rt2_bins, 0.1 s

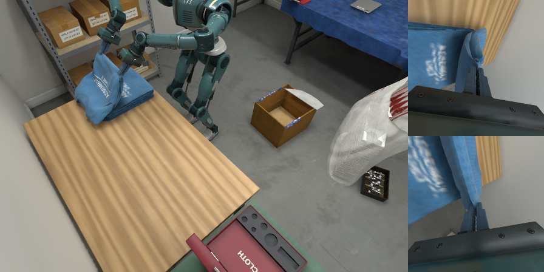R 592 -115 1034, 70 -1 -72, 72 -3 70, 5. L 603 101 1033, 68 -19 -71, 72 -1 70, 4. Base. Camera 985 1148 1871, -40 -45 -80, -74 67 0

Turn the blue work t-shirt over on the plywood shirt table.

0 123 128 123 128 128 128 255 123 128 123 128 127 128 255 128 128 128
